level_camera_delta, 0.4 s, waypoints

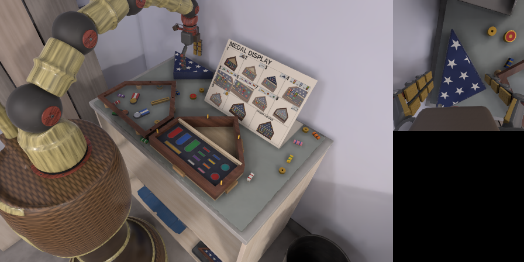R -32 823 1223, 0 100 0, -47 0 -88, 130. Base. Camera 909, 0 74 67, 100 0 0

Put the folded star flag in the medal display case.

R502530495500500500500 B500500500
